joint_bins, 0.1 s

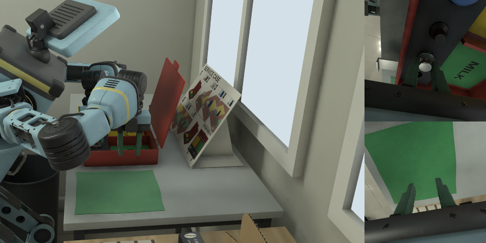R joints 137 66 -84 124 -74 102 -30, 407 -299 971, 0 0 -100, 100 0 0, 39. L joints 116 16 -79 129 83 -87 30, 322 -33 893, 4 -27 -96, 99 13 0, 23. Torso joints 331. Base. Camera 275 -1501 1533, 22 91 -36, 98 -20 7

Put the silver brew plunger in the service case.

128 128 128 128 128 128 128 91 127 128 127 128 127 128 128 39 128 128 128 128
